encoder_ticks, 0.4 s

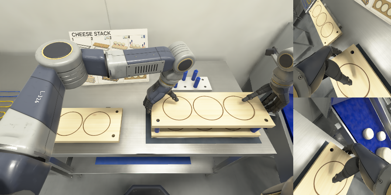R joints 72 94 -97 82 81 -88 100, 459 -458 157, -2 39 -92, -1 -92 -38, 96, tips 15 -12 123, 21 102 125, 4 102 126, -12 104 123, -28 105 102. L joints -6 93 -96 68 91 -101 164, 459 -68 158, -1 -37 -93, 1 -93 37, 96, tips 15 12 123, 21 -104 125, 4 -104 126, -13 -105 122, -28 -105 102. Torso joints 583. Base. Head 0 52. Camera 109 -3 637, 62 0 -78, 0 -100 0
2865,3119,949,2980,2969,1052,3191,96,15,-12,123,21,102,125,4,102,126,-12,104,123,-28,105,102,1976,3102,957,2817,3086,904,3911,96,15,12,123,21,-104,125,4,-104,126,-13,-105,122,-28,-105,102,583,0,0,2048,2047,2634

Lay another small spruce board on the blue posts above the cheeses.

2874,3117,946,2967,2989,1062,3167,78,15,-12,123,20,89,128,4,86,126,-12,106,122,-28,104,103,1997,3099,965,2843,3086,920,3916,83,15,12,123,21,-103,124,4,-89,126,-13,-106,122,-28,-105,102,583,0,0,2048,2049,2635
